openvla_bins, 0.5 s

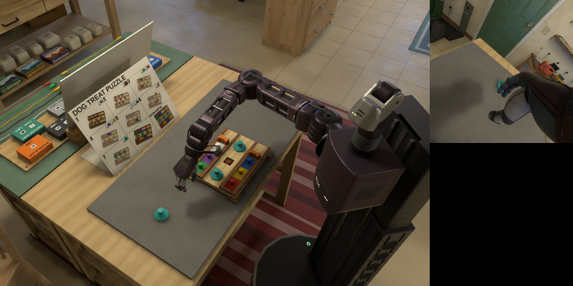R -93 144 1262, 1 70 72, -62 56 -54, 38, tips 13 14 105, 19 64 105, 5 65 105, -8 34 55, -18 33 50. Base. Camera 1120, 0 -68 -73

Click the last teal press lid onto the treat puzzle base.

67 172 103 131 129 127 120 128 128 128 128 128 128 128 128 128 128 128 128 128 128 128 128 128 128
